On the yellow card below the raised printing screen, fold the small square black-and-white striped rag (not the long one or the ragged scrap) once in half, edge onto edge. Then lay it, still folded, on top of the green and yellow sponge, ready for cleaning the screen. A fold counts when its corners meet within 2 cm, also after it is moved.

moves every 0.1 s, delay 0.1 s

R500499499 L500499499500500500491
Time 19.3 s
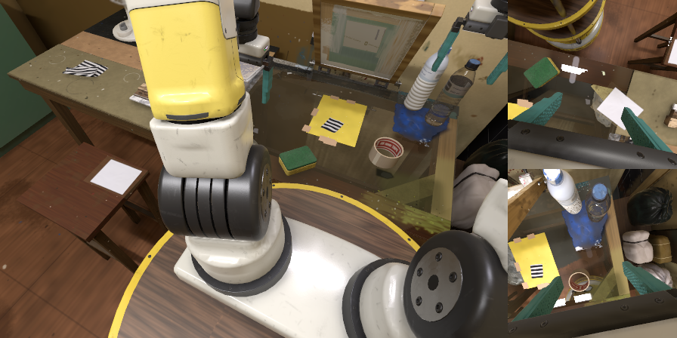C554 R626600393500600500589500455110e593503316 L494615395500600500410500545110e480486333

L508502501500496500500
L521507505500490499475
L536513509501482498500
L548518513501476497464
L554521514501473497500
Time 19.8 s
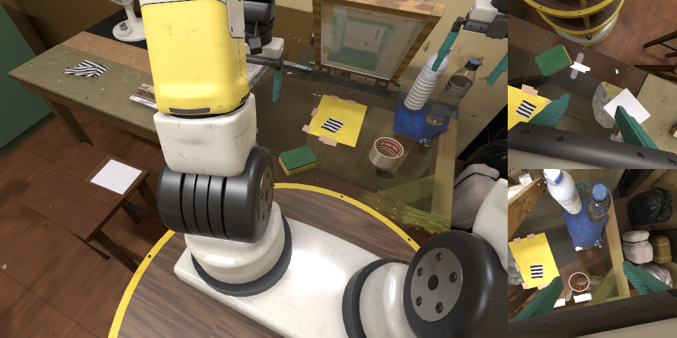C554 R626600393500600500589500455110e593503316 L511622400503600501401503516069e486489341

L555521515501472497484
L555522515501472497500
L555523515502472497484
L554524516502472497500
L553524516502472497484
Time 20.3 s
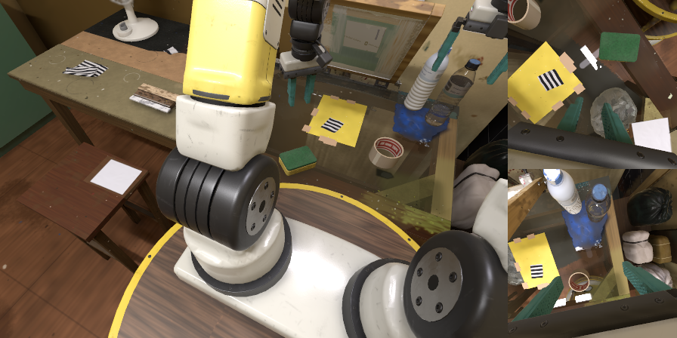C554 R626600393500600500589500455110e593503316 L539634408506600504405507468037e508499353

L552526517501472496500
L551528517501472496497
L546530517502473497500
L540530516502476497500
L528527514501480498500
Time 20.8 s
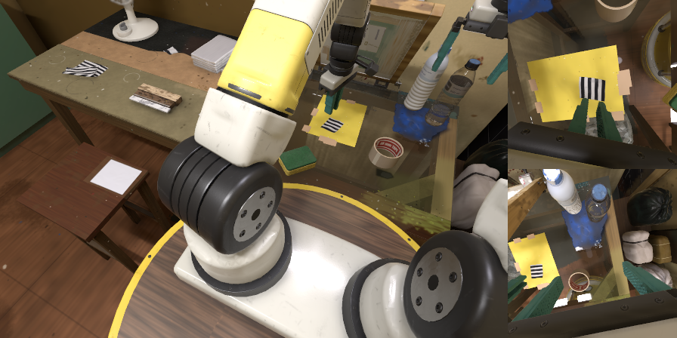C554 R626600393500600500589500455110e593503316 L565650417507599509433512426017e532516359

L516522511501485498500
L508514506501491498500
L502505503
hold
hold
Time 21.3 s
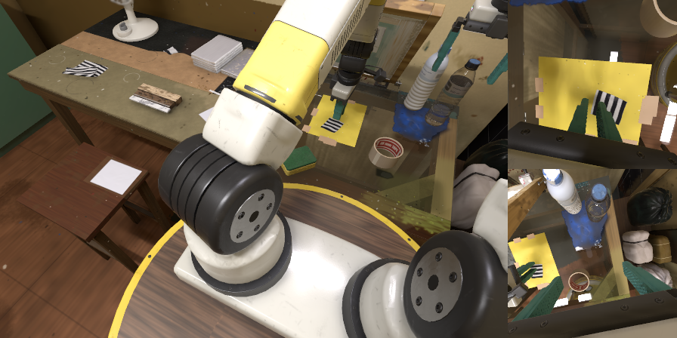C554 R626600393500600500589500455110e593503316 L570657421508599511446514417017e538523361

L499499499
hold
hold
L498498498
hold
L499499499
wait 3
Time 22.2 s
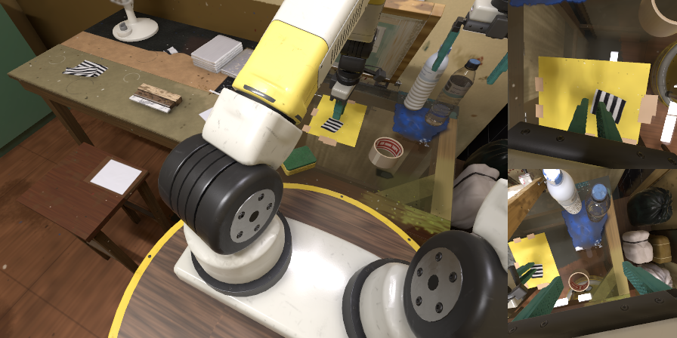C554 R626600393500600500590500455110e593503316 L570657420508599511446514417017e538522361

L500501499498500502500
L501503499496500503500
L501503499495501503500
L500503499495501503500
L500503498495500503500
L501504498496500503500
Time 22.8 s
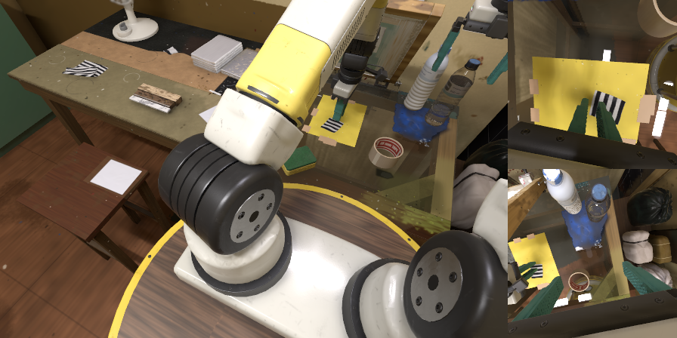C554 R626600393500600500590500455110e593503316 L570658420502600503444504417017e541528362

L501505499497500502500
L500504500
L499505499
L500505499
L500505499
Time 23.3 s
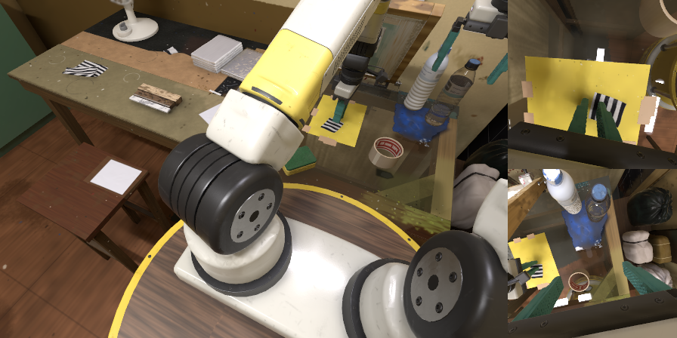C554 R626600393500600500589500455110e593503316 L571661420500600499444499417017e542531364

L499504500
L499499499
hold
hold
hold
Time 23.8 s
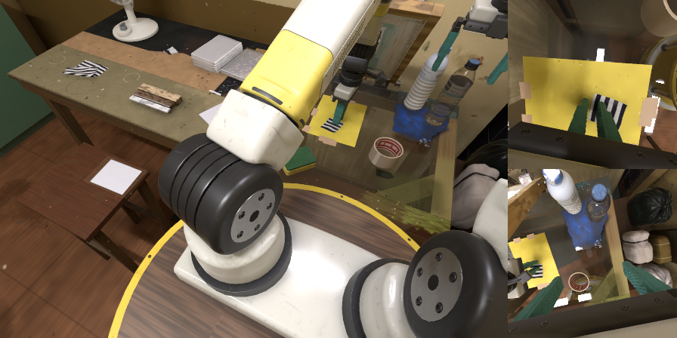C554 R626600393500600500589500455110e593503316 L571662420500600500444500417017e542532364

hold
hold
L499499500500500500492
L499499500500500500483
hold
L500500499
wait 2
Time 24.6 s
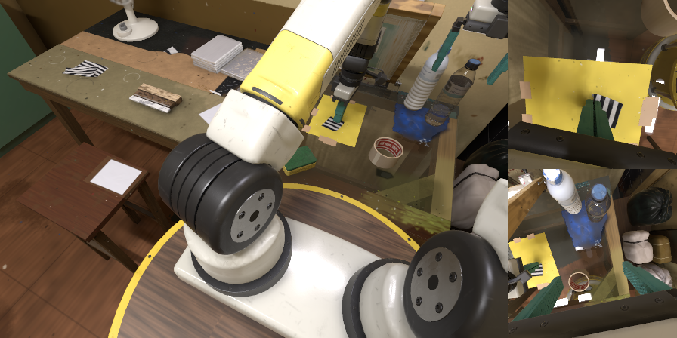C554 R626600393500600500589500455110e593503316 L571662420500600500444499417002e542532364

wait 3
L499496498510500493500
L498492498520501487500
L497489496525501483500
L496489495527500482500
L494490495527501482500
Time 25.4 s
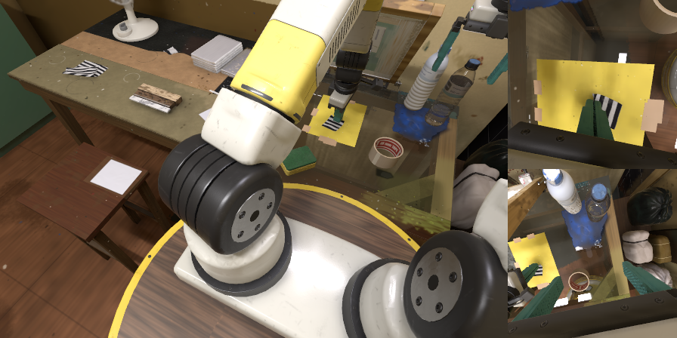C554 R626600393500600500589500455110e593503316 L570659419519594528447534422002e530518362

L494491495527502482500e465508525
L493494490523502484500e477518525
L490499483515503488500e485522522
L488504483507504494500
L491507486500503499500
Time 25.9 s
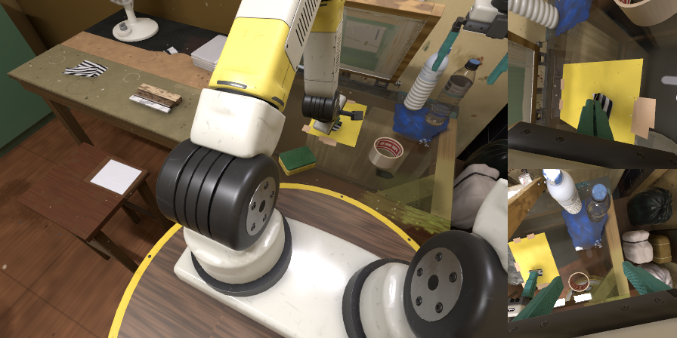C554 R626600393500600500590500455110e593503316 L565657412544568558459573446002e518524373

L494506492497501502500
L498503497
hold
hold
hold
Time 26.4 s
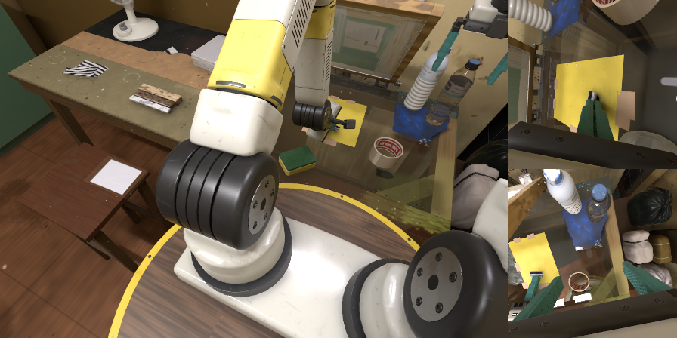C554 R626600393500600500590500455110e593503316 L563659410543571556457571444002e518524373

hold
hold
L500499500
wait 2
L500499499500500500513
L501498500
L501497501
L500497500
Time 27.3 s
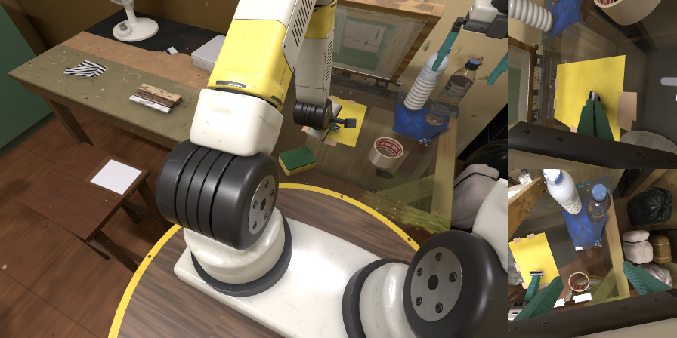C554 R626600393500600500589500455110e593503316 L564659411543571556457570444015e518524373

L499497499499500501503
L498496497494499505500
L498494498488497509500
L501495502482497514500
L504498506477499517500
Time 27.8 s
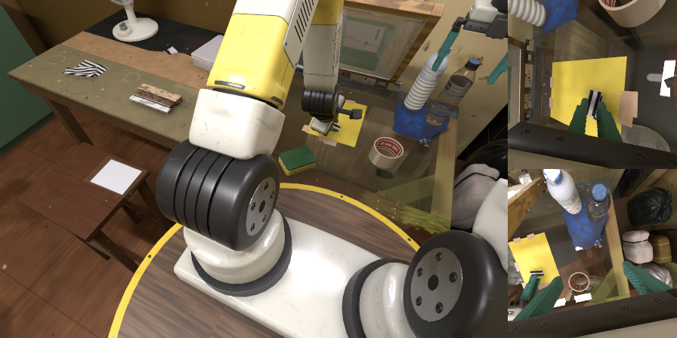C554 R626600393500600500590500455110e593503316 L564657411529587540449549430018e521516365

L507499507475500517500
L507500507474500518500
L506500506477500517500e540527496
L503500504483500513500
L499500502489499508500
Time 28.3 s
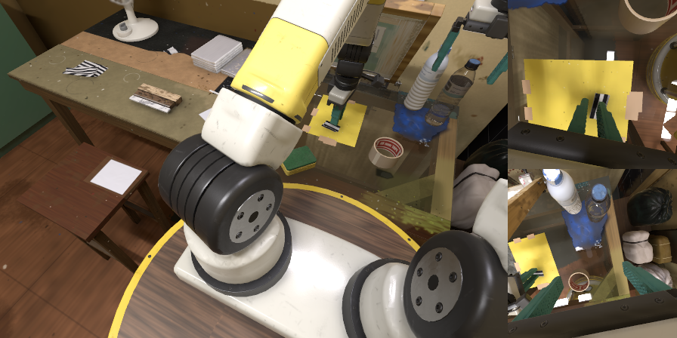C554 R626600393500600500589500455110e593503316 L567657415503600504441505419018e539522360

L500500499495500504500
hold
hold
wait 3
L498499499
hold
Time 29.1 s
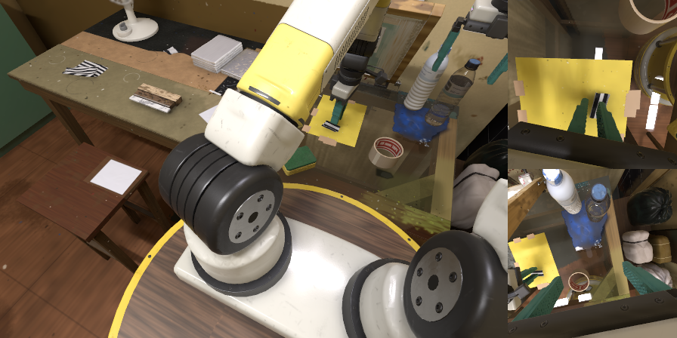C554 R626600393500600500589500455110e593503316 L567657415500600500441500419018e541525360

hold
hold
L498504500500499500500
L497508502
L497510501
L499509500
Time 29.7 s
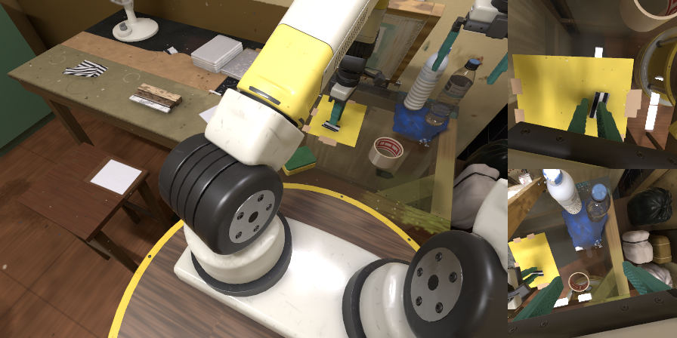C554 R626600393500600500590500455110e593503316 L566660416500600500442500419018e541527362

L499507499
L499504499500500500492
L498501497
L496501496500500500482
L496501495
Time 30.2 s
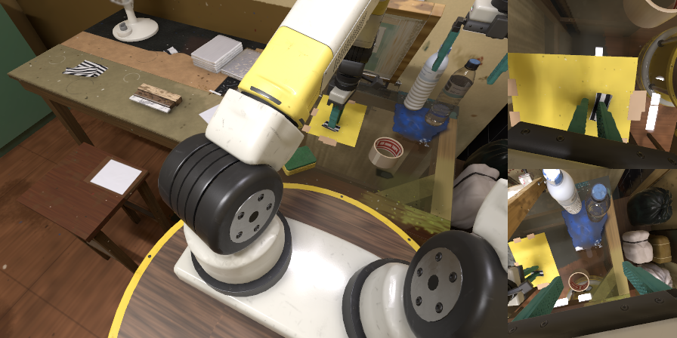C554 R626600393500600500589500455110e593503316 L566662415500600500442500419018e541528362

L496501495
hold
hold
L498501498
hold
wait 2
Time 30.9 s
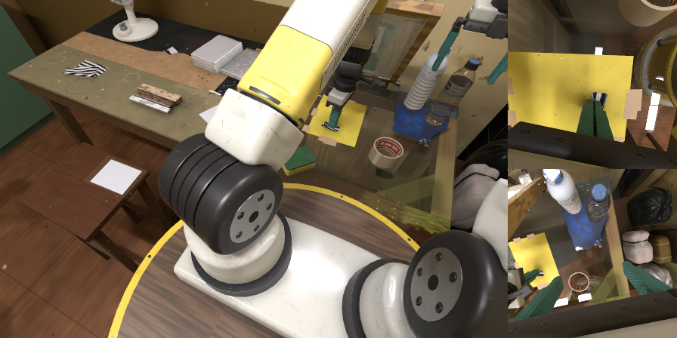C554 R626600393500600500590500455110e593503316 L565662414500600500442500419002e541527362

L499496498
L498487496500499500500
L492471489500494500500
L486458479500488500500
L479459468500481500500
L473468462500475500500
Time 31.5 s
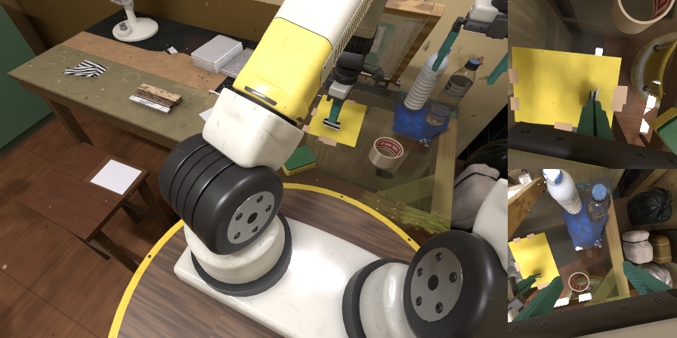C554 R626600393500600500589500455110e593503316 L561649408500600500453500412002e536512352

L470476458500473500500
L468483456499472501500
L466490454499472501500
L466495454500473500500
L469502458500475500500
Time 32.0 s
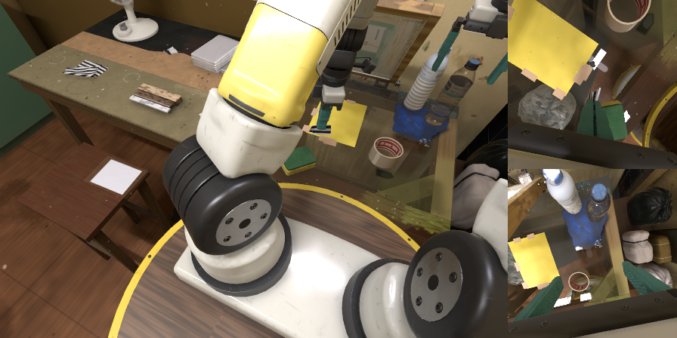C554 R626600393500600500589500455110e593503316 L544639384500600500503500400002e528496335

L473508464499478501500
L481513475499483501500
L489514485500487500500
L495509493500493500500
L498503497
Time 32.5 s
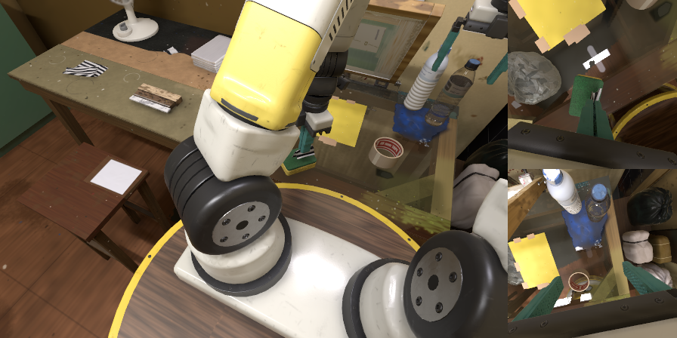C554 R626600393500600500589500455110e593503316 L533644370500600500536500407002e527495335

hold
hold
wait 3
L501500500
hold
hold
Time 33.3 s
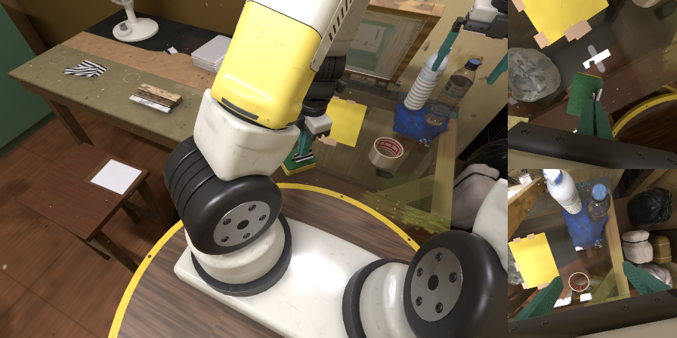C554 R626600393500600500589500455110e593503316 L533645370500600500536500407002e528496335

hold
L498505505
L497512510
L497514511
L496513509
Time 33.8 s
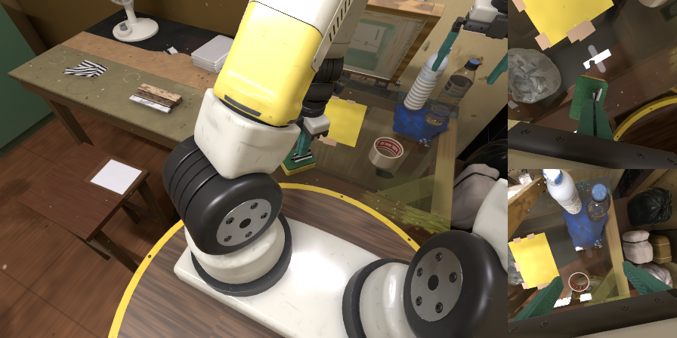C554 R626600393500600500589500455110e593503316 L533649374500600500536500407002e528499341

L496510508
L496509507
L497506505
L498504503500500500520
hold
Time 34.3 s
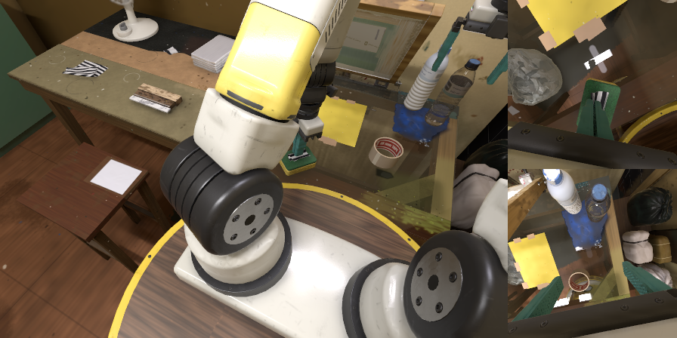C554 R626600393500600500589500455110e593503316 L531654377500600500536500407002e528503347

L500499500
hold
hold
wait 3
L499493499
L498483499500500500540
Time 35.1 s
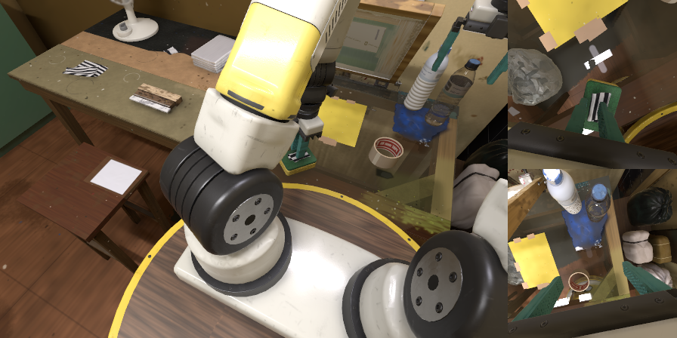C554 R626600393500600500589500455110e593503316 L531652377500600500536500407022e528502346

L495468501500500500540
L491455504500500500540
L483452508500500500540
L477457511500500500540
L478469510500500500540
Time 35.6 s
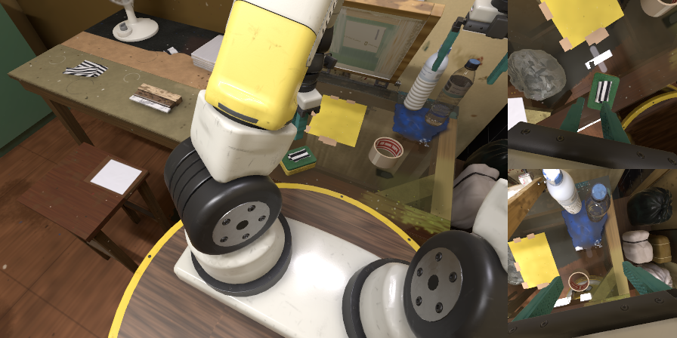C554 R626600393500600500589500455110e593503316 L523629382501600500536500407064e519490331

L483481507500500501540
L490492504500500501538
hold
hold
L500499499
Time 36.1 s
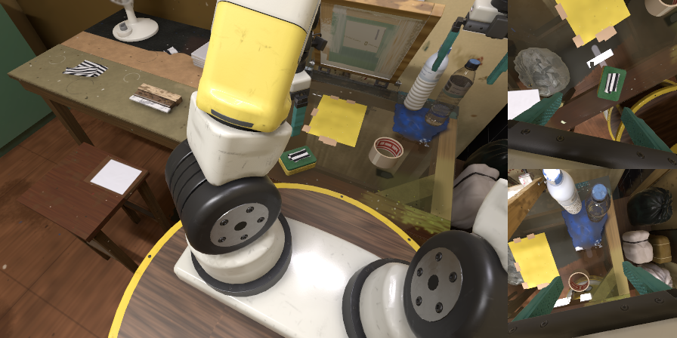C554 R626600393500600500590500455110e593503316 L520626383500600500536500407110e516488329

hold
hold
hold
hold
hold
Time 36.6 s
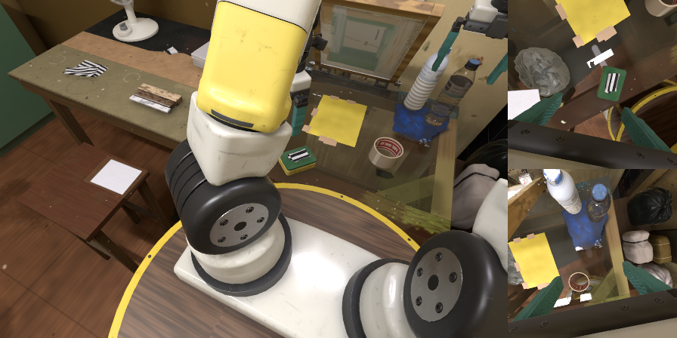C554 R626600393500600500590500455110e593503316 L520626383500600500536500407110e516488329

hold
hold
hold
hold
hold
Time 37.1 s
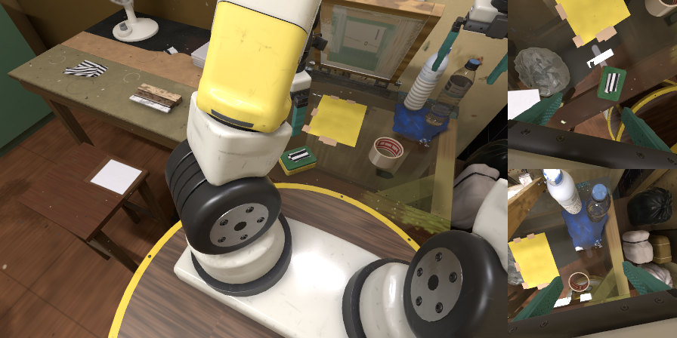C554 R626600393500600500590500455110e593503316 L520626383500600500536500407110e516488329

done
